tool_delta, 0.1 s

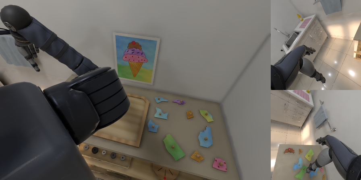R -432 326 502, 0 100 0, -69 0 72, 96, tips 15 -12 123, 21 106 124, 4 106 125, -13 107 122, -28 104 102. L -705 351 94, 0 100 0, 69 0 -72, 96, tips 15 12 123, 21 -106 124, 4 -106 125, -13 -107 122, -28 -104 102. Base. Camera 656, 2 68 73, 100 -4 0

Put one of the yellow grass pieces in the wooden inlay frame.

R499499500500500500500 L501501500500500500500 B500500448
